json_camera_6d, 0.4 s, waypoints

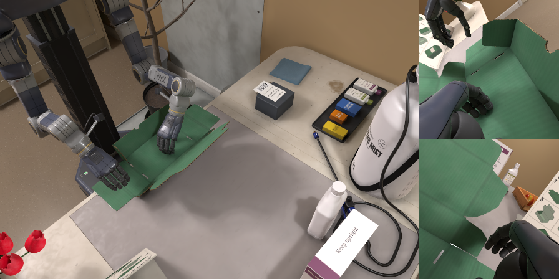R -300 124 1076, 28 61 74, 73 36 -58, 47, tips 15 16 124, 21 77 126, 4 78 125, -13 79 122, -28 80 109. L -155 17 1241, 7 65 76, 55 -66 51, 46, tips 15 -16 124, 21 -78 125, 4 -78 125, -12 -78 122, -27 -80 109. Base. Camera 1719, -6 -64 -76
{"right": {"position": [-0.300, 0.124, 1.076], "rotation": [0.624, -0.701, 0.346, 0.729, 0.363, -0.580], "gripper": 0.047, "thumb": [0.015, 0.016, 0.124], "index": [0.021, 0.077, 0.126], "middle": [0.004, 0.078, 0.125], "ring": [-0.013, 0.079, 0.122], "little": [-0.028, 0.080, 0.109]}, "left": {"position": [-0.155, 0.017, 1.241], "rotation": [-0.835, -0.383, 0.396, 0.547, -0.661, 0.514], "gripper": 0.046, "thumb": [0.015, -0.016, 0.124], "index": [0.021, -0.078, 0.125], "middle": [0.004, -0.078, 0.125], "ring": [-0.012, -0.078, 0.122], "little": [-0.027, -0.080, 0.109]}, "base": [0.000, 0.000, 0.000]}

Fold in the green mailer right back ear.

{"right": {"position": [-0.245, 0.183, 1.055], "rotation": [0.611, -0.727, 0.313, 0.724, 0.354, -0.593], "gripper": 0.047, "thumb": [0.015, 0.015, 0.124], "index": [0.021, 0.077, 0.126], "middle": [0.004, 0.078, 0.125], "ring": [-0.012, 0.078, 0.122], "little": [-0.028, 0.080, 0.109]}, "left": {"position": [-0.155, 0.020, 1.250], "rotation": [-0.833, -0.390, 0.392, 0.549, -0.672, 0.497], "gripper": 0.048, "thumb": [0.015, -0.014, 0.124], "index": [0.022, -0.077, 0.126], "middle": [0.003, -0.079, 0.125], "ring": [-0.012, -0.078, 0.122], "little": [-0.027, -0.080, 0.109]}, "base": [0.000, 0.000, 0.000]}
